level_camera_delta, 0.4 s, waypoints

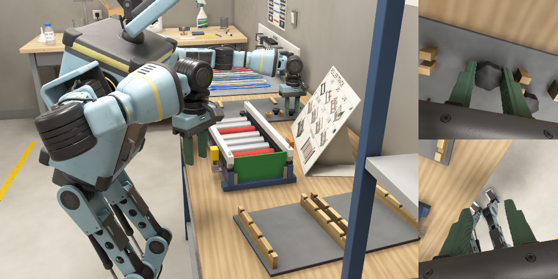R -44 461 938, 0 100 0, -61 0 -79, 41. L 350 650 1756, 0 100 0, -98 0 -20, 31. Base. Camera 682, -1 41 91, 100 2 0

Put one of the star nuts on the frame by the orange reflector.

R500500500 L499380489500500500490 B500500500
